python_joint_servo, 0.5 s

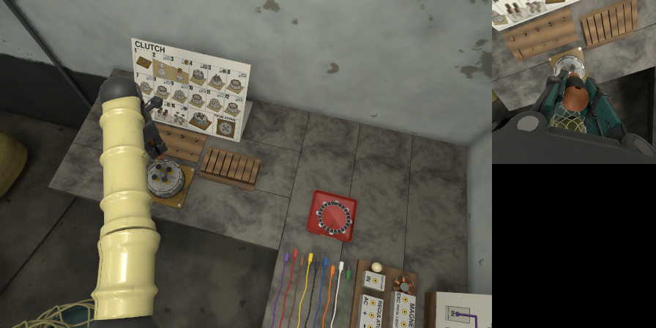R joints 136 28 49 85 -51 -82 -115, 806 -173 278, 1 -3 -100, -44 -90 2, 31. Torso joints 481. Base. Camera 543 -581 1071, 37 17 -91, 41 -91 0
arm.servo_j([2.382, 0.492, 0.849, 1.484, -0.882, -1.439, -2.011])
arm.gripper.move(0.031)
torso.move(0.481)
base.move(0.000, 0.000, 0.000)

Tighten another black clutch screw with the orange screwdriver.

arm.servo_j([2.337, 0.533, 0.920, 1.500, -0.950, -1.454, -2.446])
arm.gripper.move(0.000)
torso.move(0.479)
